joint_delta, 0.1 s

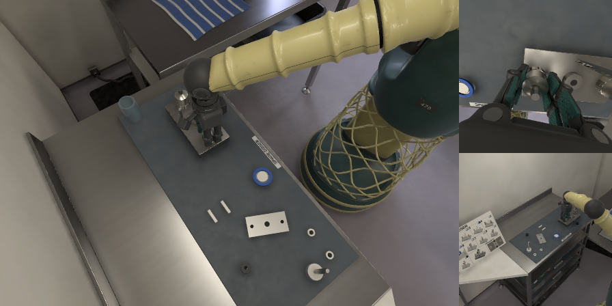R joints 135 -15 -45 98 45 -62 152, 733 -449 77, 0 0 -100, -42 -91 0, 38. Torso joints 524. Camera 995 -165 755, -34 -26 -90, -64 76 2

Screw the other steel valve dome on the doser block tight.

R499498499501502499509518
